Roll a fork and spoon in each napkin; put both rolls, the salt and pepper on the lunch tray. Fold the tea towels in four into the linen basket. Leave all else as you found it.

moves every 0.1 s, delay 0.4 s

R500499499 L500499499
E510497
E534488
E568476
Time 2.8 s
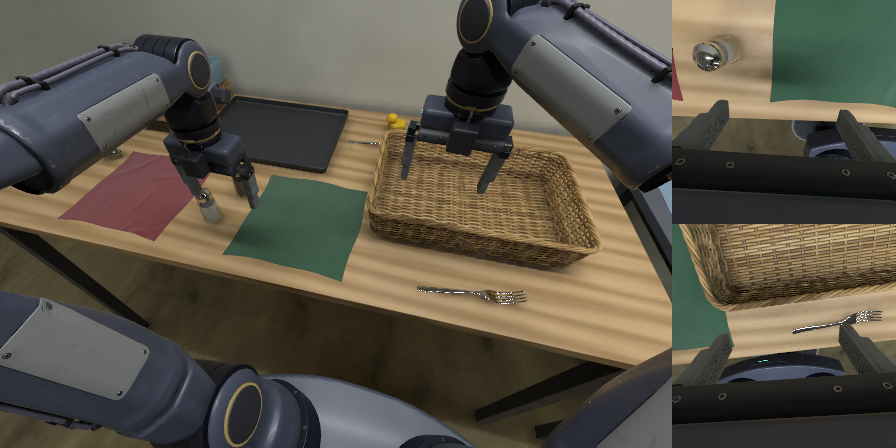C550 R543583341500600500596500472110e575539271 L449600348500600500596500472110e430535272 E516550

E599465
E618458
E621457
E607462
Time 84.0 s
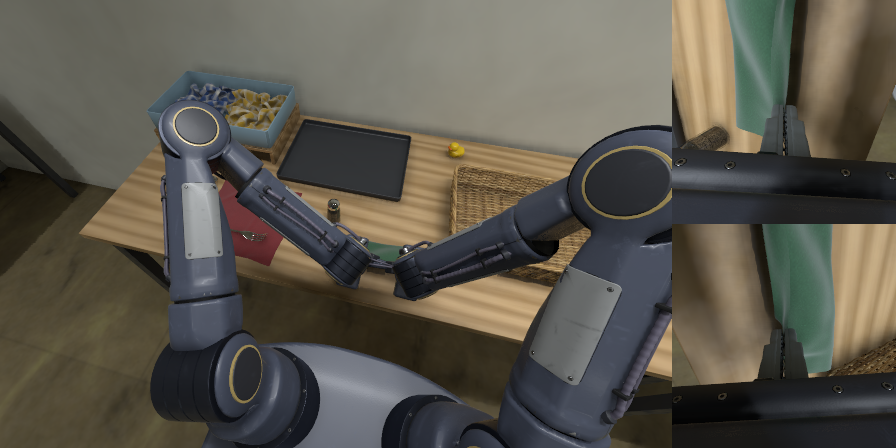C555 R543670333514588545523453585002e568548293 L513670339514588545477547415001e446575341 E515555

R499503494 L498503495
R499502495 L498503495
R499502495 L498503494
R498503494 L498502494
R498503493 L498502494
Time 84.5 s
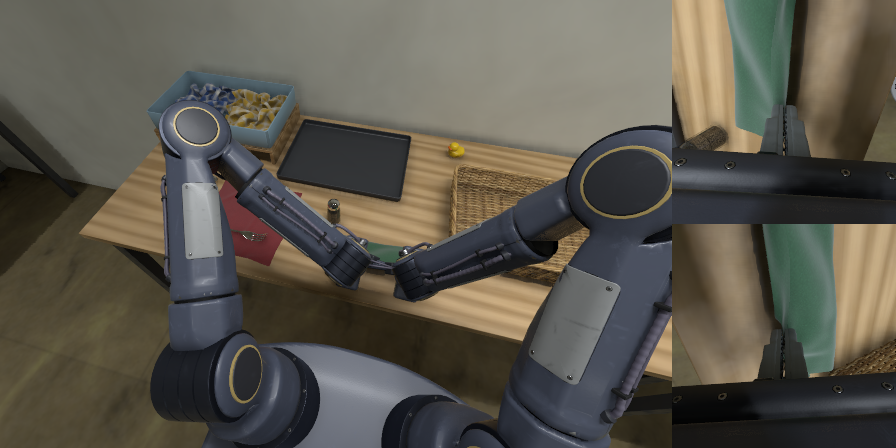C555 R543671331514588545523453585002e568549294 L512671338514588545477547415001e447575341 E515555

R498502493 L498502494
R499501494 L499502494
R499501494 L499501494
R499501496 L499500496
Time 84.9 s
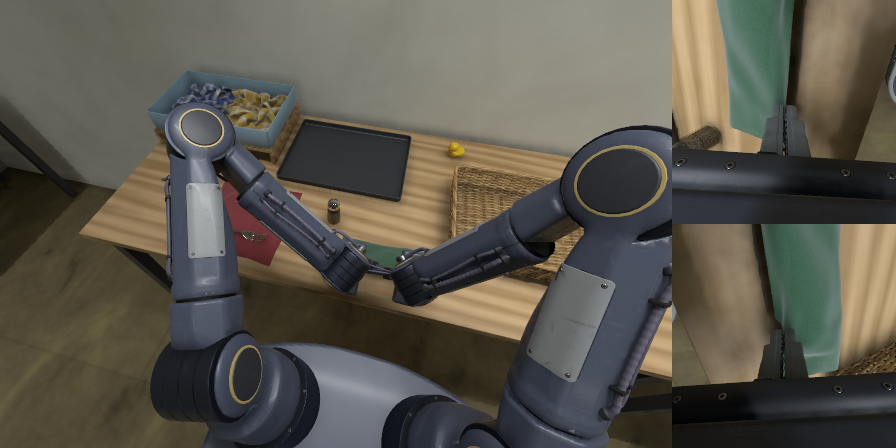C555 R542672329514588545523453585002e567550295 L512672336514588545477547415001e448576342 E515555

hold
hold
L500500499
L500500498
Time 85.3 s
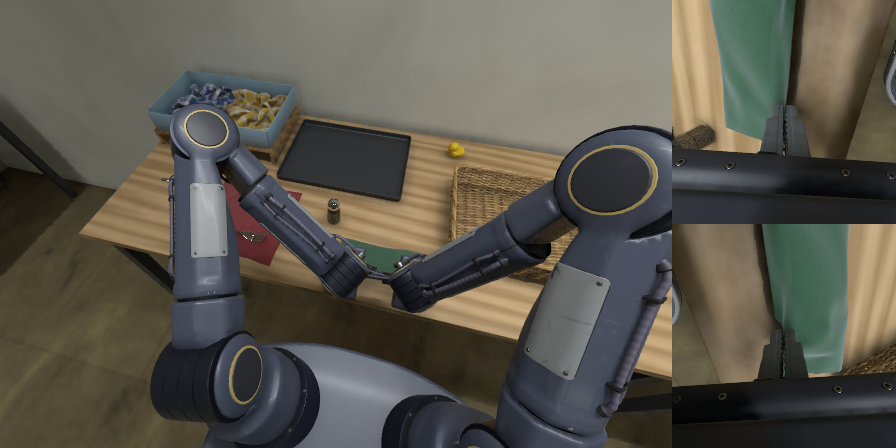C555 R541673327514588545523453585002e567550295 L511673334514588545477547415001e449577342 E515555

R499501496498500500500 L499501496498500501500
R498502493497500501514 L498502493497500501514
R499501494497500501506 L498501494497500501506
R500500496498500501510 L499500496498500501510
hold
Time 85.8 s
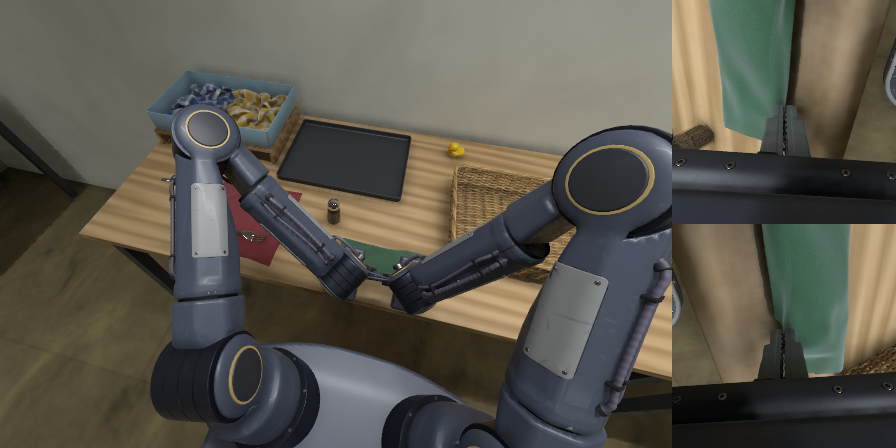C555 R541673327514589544523454586002e567551296 L511673333513589544476546414001e449577342 E515555

R500500498499500500516 L500500499499500500514
R500499498498500500500 L500500499498500500500
R499499498498500501506 L500499498498500500500
R498500494496500501500 L499499494496500501500
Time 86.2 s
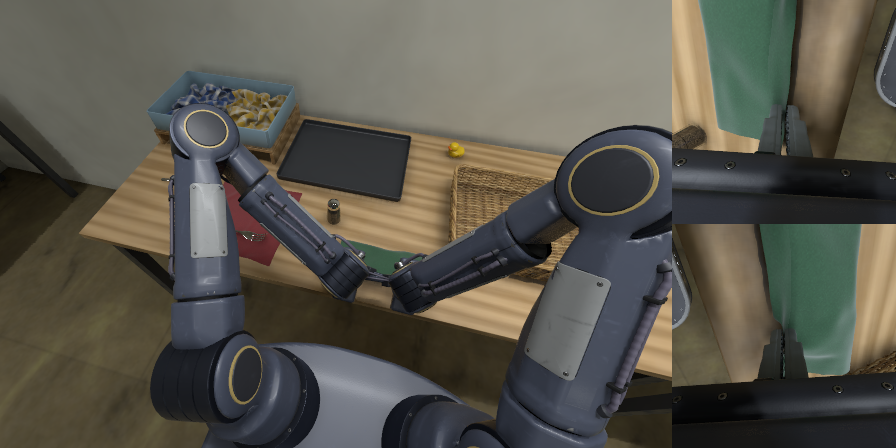C555 R541674325512590541524457587005e567550295 L510674332512590541476543413005e449577342 E515555

R497500490494500502500 L497500490494500502500
R497500488493500502500 L496501488493500503500
R496501488492500502500 L496501487492500503500
R496501488492500502504 L497500487492500502505
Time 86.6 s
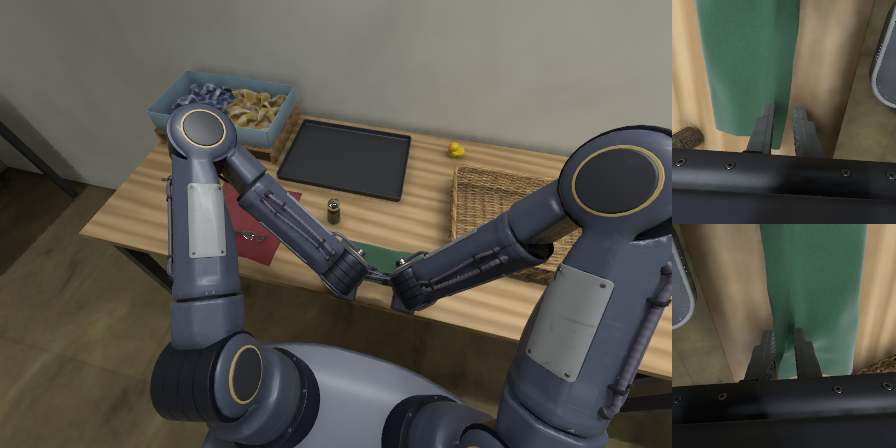C555 R540674324512592537524461589019e567549294 L510674331512592538476539411018e447576342 E515555

R496499488493500503506 L497499488493500502506
R498493491493500503500 L498494491493500502500e492498498
R499487495493500502505 L499487495493500502512e489495496
R499484498493500502500 L499484497493500502500
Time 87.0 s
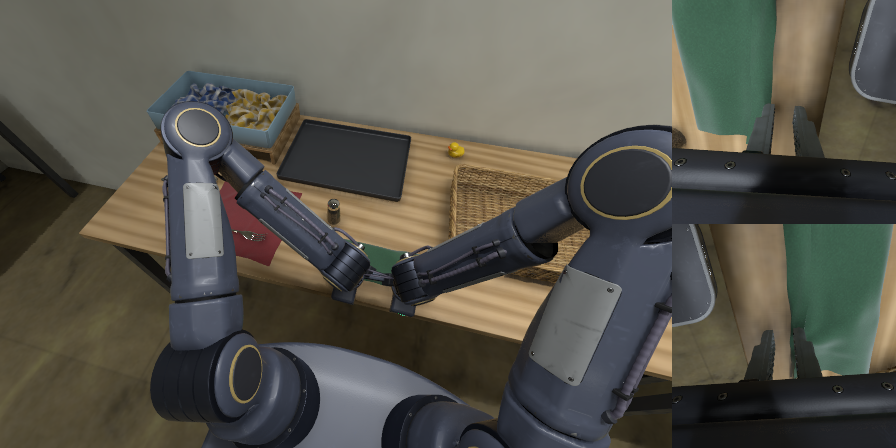C555 R539674319509596527525472593023e568548293 L509674326508596527474528408018e446575341 E515555

R500485499493500502510 L500485499494500502510
R503486506494500502500 L502485506494500502500
R505486513494500502510 L504485514494500502510
R505486518494500502500 L505486518494500502500
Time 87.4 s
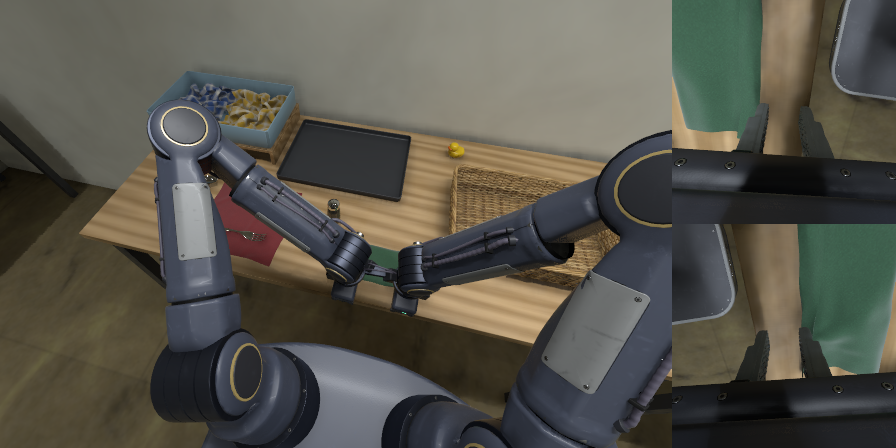C555 R538670317505598517526482595030e574547289 L508670323505598517474518405030e442573339 E515555

R505486518494499502510 L505487518494500502509
R505485518494499502500 L506486518494500502500
R505487517495500502505 L506487517494500502505e498507503
R506494517497500501500 L506493518e501509505
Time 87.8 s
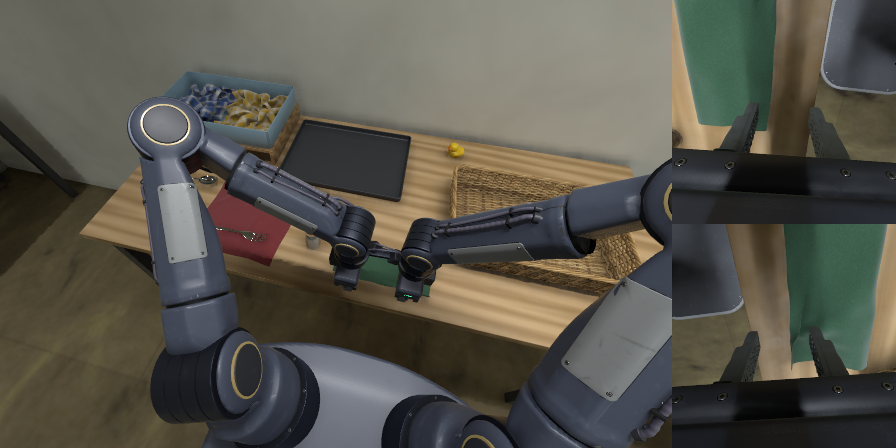C555 R540665321503600509527491596050e580547287 L509665327503600509473510404050e439572338 E515555

R506500519499500500505 L505500520499500500505
R506503520 L505503520
R506504520500500500505 L506504519501499500506
R507503519 L507503519
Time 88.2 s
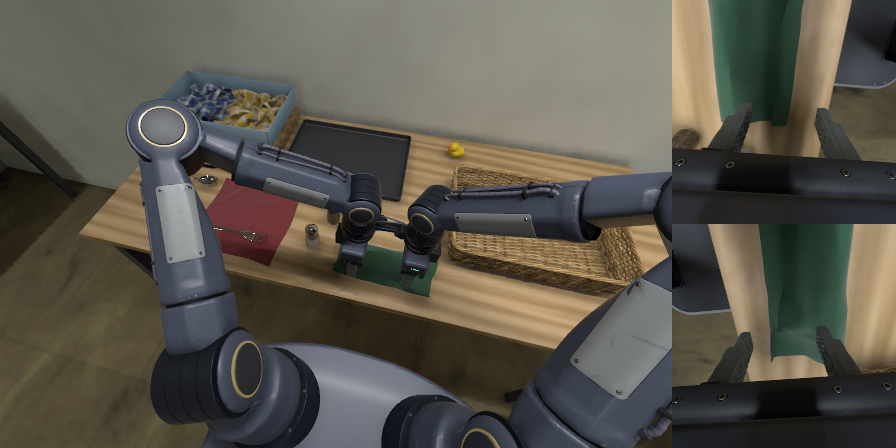C555 R542659329500600501526499597065e585550287 L512659335500600500473500404064e438573338 E515555

R506503518 L506503518
R503502510 L503501511
R501500503
hold
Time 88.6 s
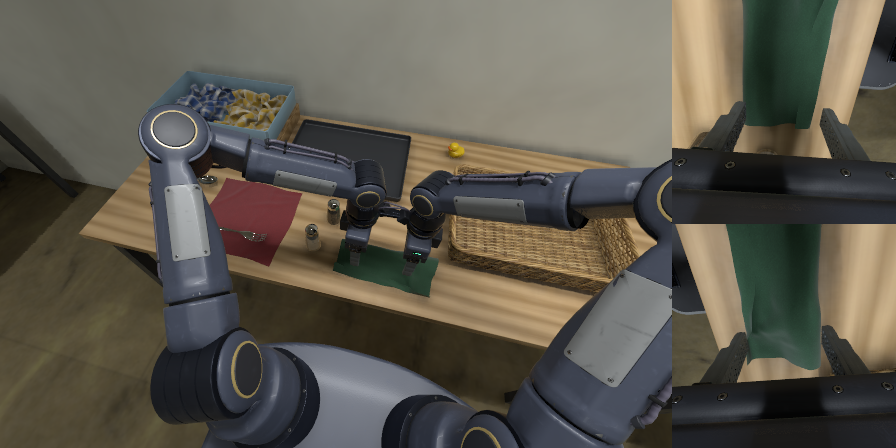C555 R545661339500600499526501597075e586555292 L514661345500600500474500404075e441577340 E515555

hold
L500500499
hold
R500503499500500500503 L500503499500500500503
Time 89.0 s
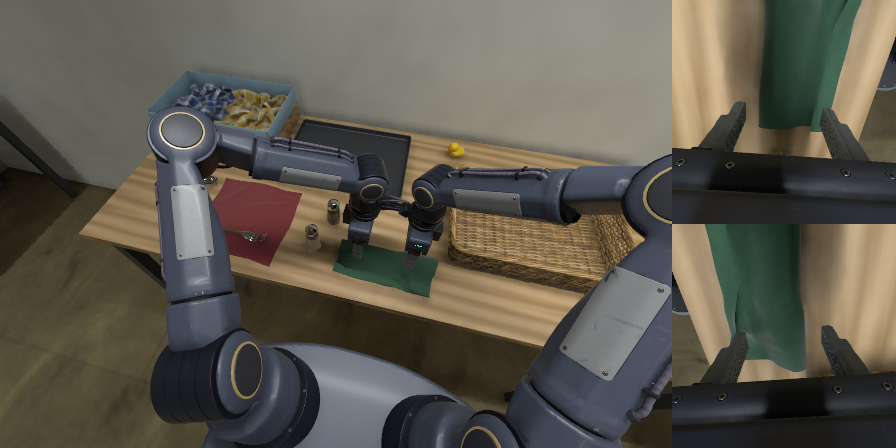C555 R546661342500600500526500597075e587556293 L515661348500600500474500404075e441578341 E515555

R500509499 L500509500e501509504
R499514499500500500497 L500513500500500500496
R499515499 L500515501
R500514499501500500494 L501515501500501500491
R500514499 L501515500
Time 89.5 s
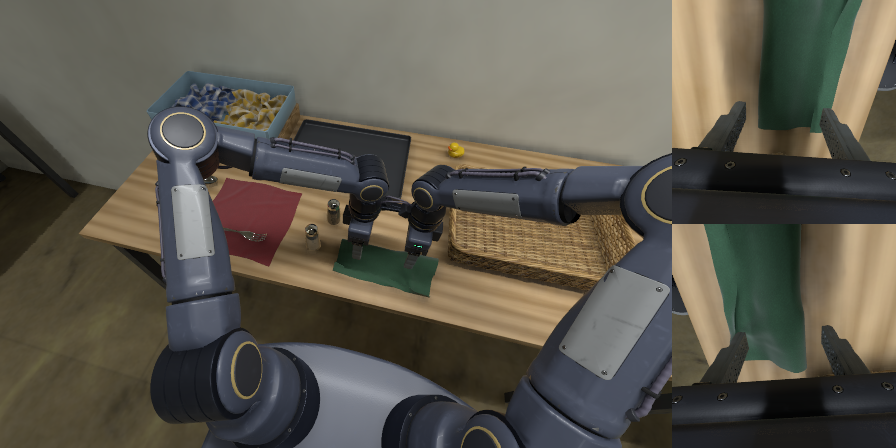C555 R546662342500600500526500597075e586556294 L515663348500600500474500404075e441578341 E515555

R500515498 L501514500
R500514499 L500513500
R500512499 L500512499
R500512499 L499512499
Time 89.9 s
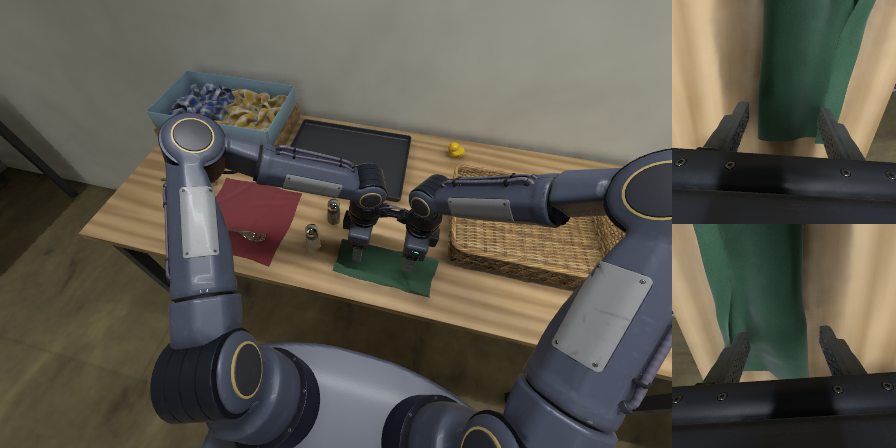C555 R546669342500600500526500597070e586559297 L516669349500600500473500404069e442582343 E515555

R500509499 L500509499e501509503
R500504499
hold
hold
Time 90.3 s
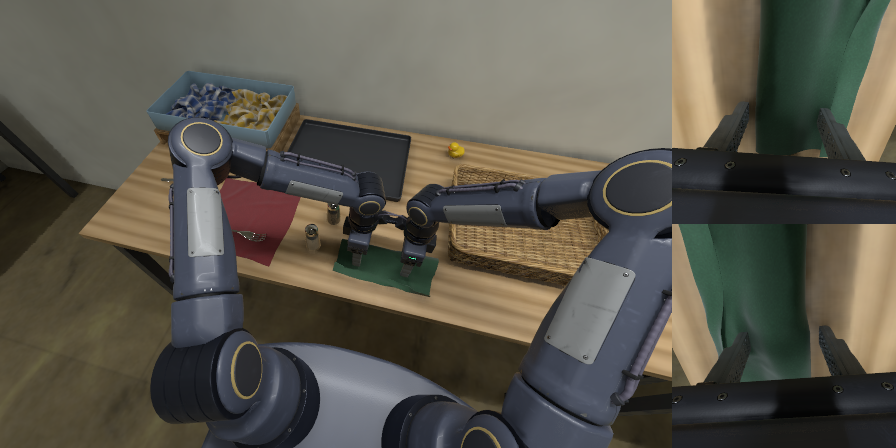C555 R546675342500600500526500597070e585562300 L516675349500600500473500404069e444585344 E515555

hold
R500499499500500500496 L500499499500500500496
hold
hold
hold
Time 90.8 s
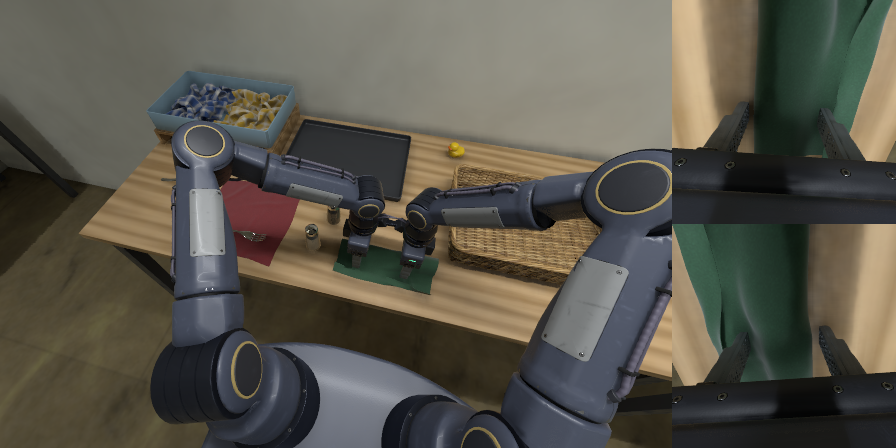C555 R546677341500600500526500597070e585563301 L516677349500600500473500404069e444587345 E515555

R500500499500500500496
hold
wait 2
L500500499500500500496
hold
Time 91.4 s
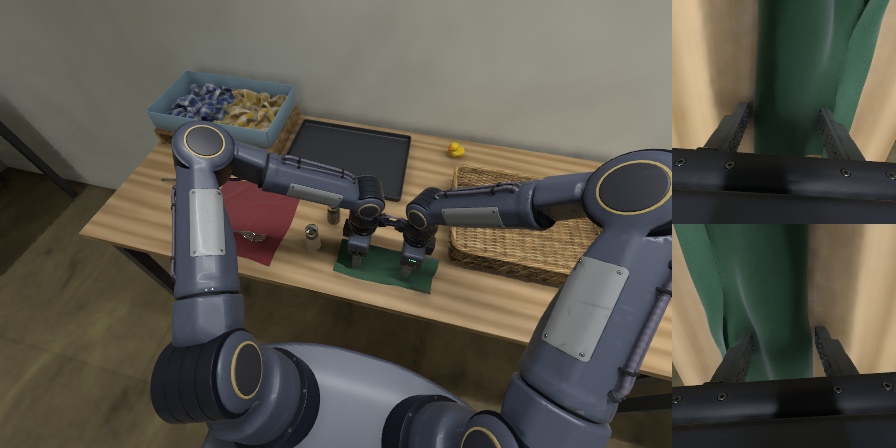C555 R546677341500600500526500597062e585563301 L516677349500600500473500404069e444587345 E515555

R500499499500500500496 L500500499500500500496
hold
L500499499501500500496
hold
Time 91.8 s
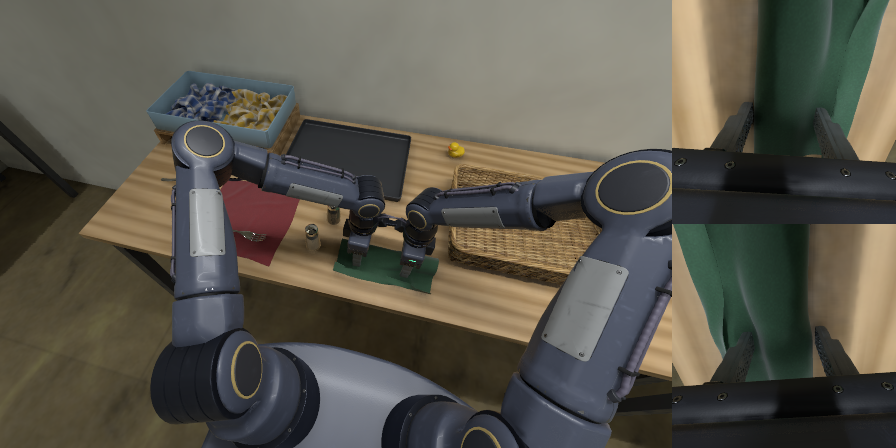C555 R546677341500600500526500597062e585563301 L516677349500600500473500404061e444587345 E515555

R499499499500500499496 L500499499500500500500
hold
R500500499500500500500
hold
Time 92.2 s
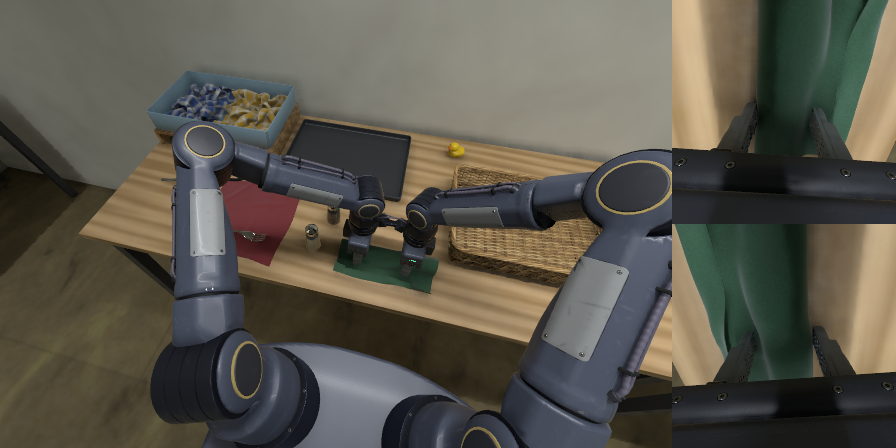C555 R546677341500600500526500597058e585563301 L516677349500600500473500404053e444587345 E515555

hold
hold
hold
hold
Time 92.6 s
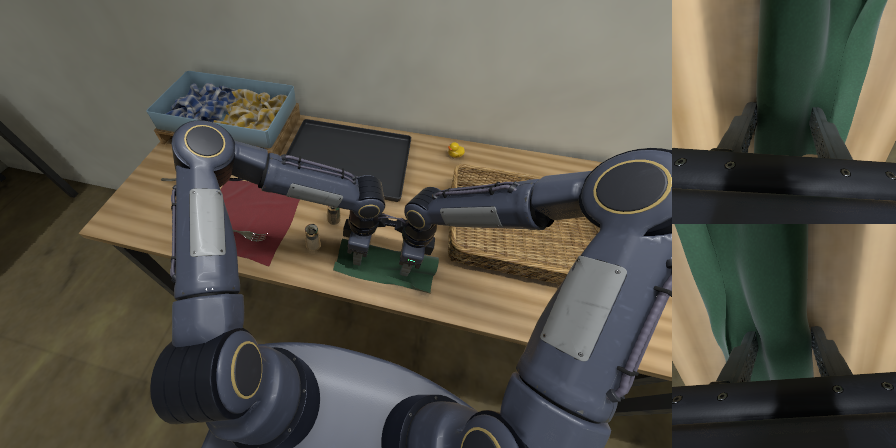C555 R546677341500600500526500597054e584563301 L516677349500600500473500404053e444587345 E515555

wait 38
R500499500500500500496 L500499499500500500496
hold
hold
hold
R500500499500500500506
R500500499500500500506 L499500499500500500496
R500499499500500500506
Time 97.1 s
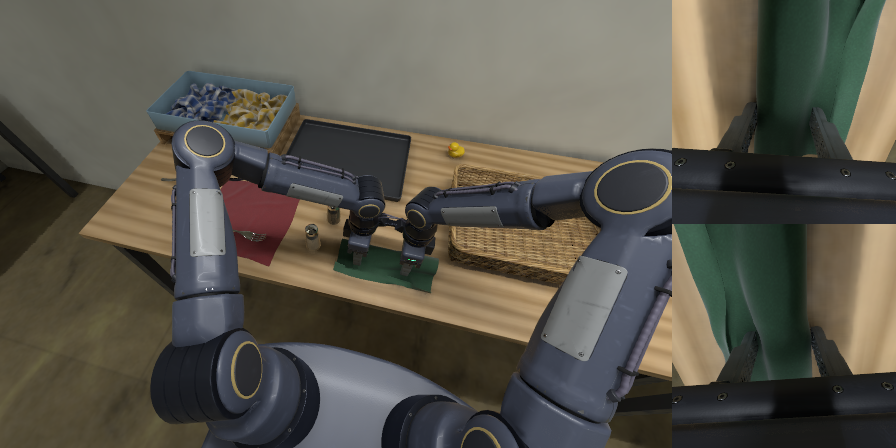C555 R546677342500600500526500597054e584563301 L516677349500600500473500404053e444587345 E515555

L500499499500500500497
R500499499501500500490
L500499500
R500500499500500500509
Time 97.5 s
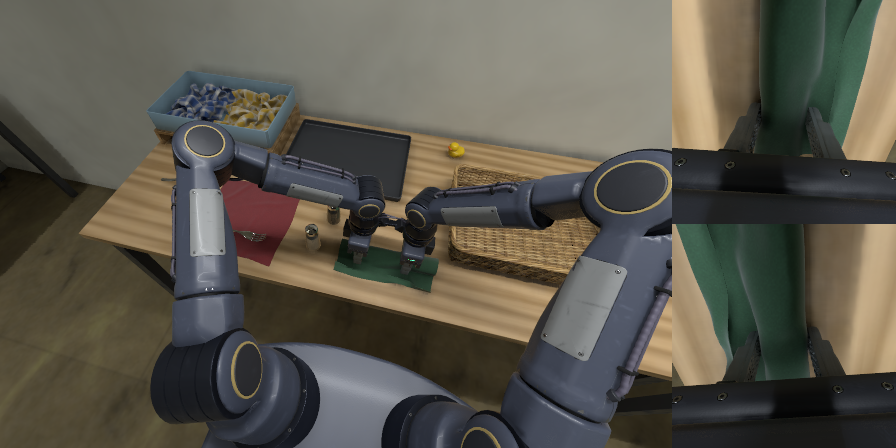C555 R546677342500600500526500597045e585563301 L516677349500600500473500404045e444587345 E515555

hold
hold
L500500499500500500505
R499500499500500500496 L500500499500500500496
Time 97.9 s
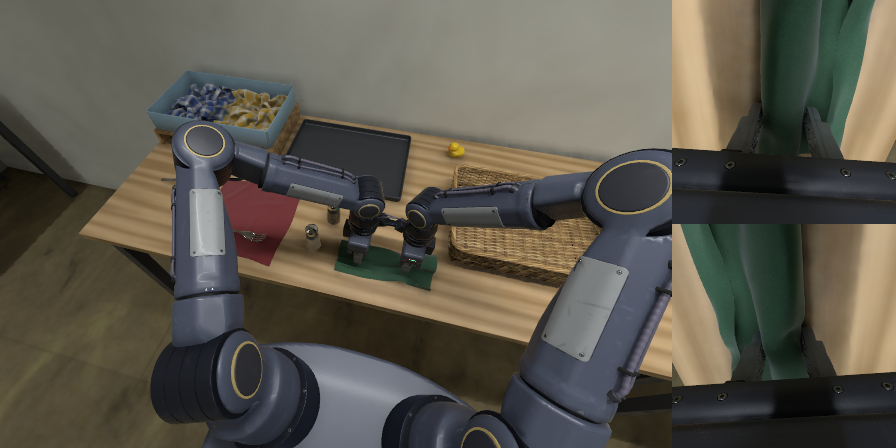C555 R546677342500600500526500597035e584563301 L516677349500600500473500404042e444587345 E515555

L500499499
R500499499 L500499499501500500496
L500499499501500500496
R500499499500500500496
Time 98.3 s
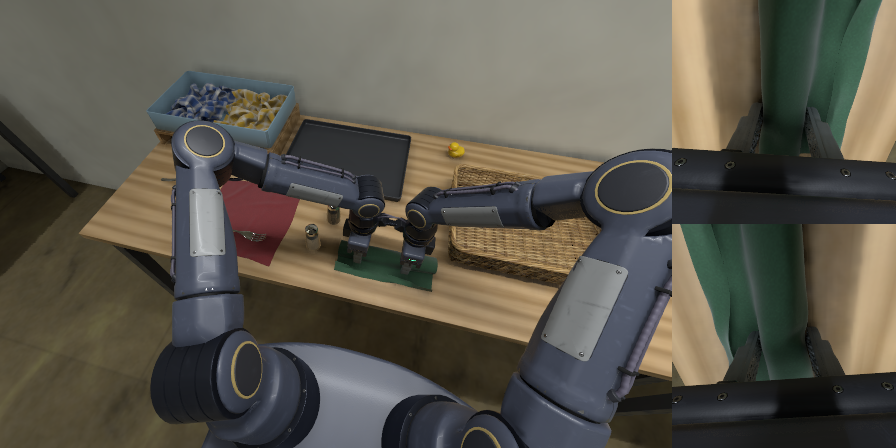C555 R546677342500600500526500597045e585563301 L516677349500600500473500404042e444587345 E515555

hold
R500500499501500500496
L500499499500500500497
R500499499500500500500
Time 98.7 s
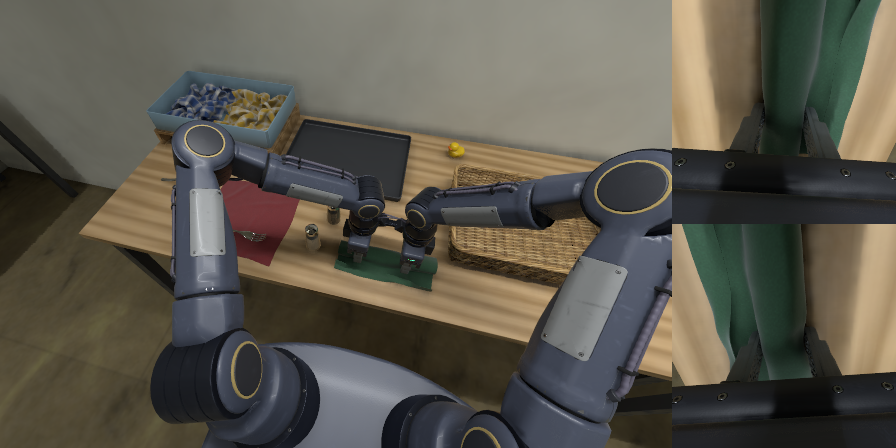C555 R546677341500600500526500597037e584563301 L516677349500600501473501404038e444587345 E515555

hold
hold
hold
R500499499500500500496 L500500499500500500496
